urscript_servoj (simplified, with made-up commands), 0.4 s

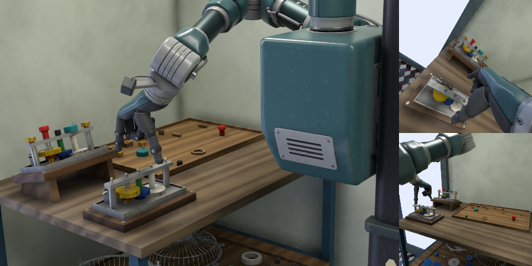R joints 110 16 -107 122 -116 85 -69, 448 61 122, 3 -4 -100, 100 -5 3, 72, tips 15 -12 123, 15 106 124, 6 43 74, -10 40 66, -22 39 60. Torso joints 630. Camera -471 956 518, 62 -74 -27, -77 -64 -3
servoj([1.9196, 0.2785, -1.8735, 2.1268, -2.0257, 1.4842, -1.1960])
rq_move(64)
set_thumb([0.015, -0.012, 0.123])
set_index([0.015, 0.106, 0.124])
set_middle([0.006, 0.043, 0.074])
set_ring([-0.010, 0.040, 0.066])
set_little([-0.022, 0.039, 0.060])
set_torso([0.630])

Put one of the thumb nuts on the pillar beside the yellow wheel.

servoj([1.9263, 0.4634, -1.9175, 2.1193, -2.0646, 1.3809, -1.3617])
rq_move(141)
set_thumb([0.015, 0.011, 0.125])
set_index([0.015, 0.087, 0.125])
set_middle([0.006, 0.043, 0.075])
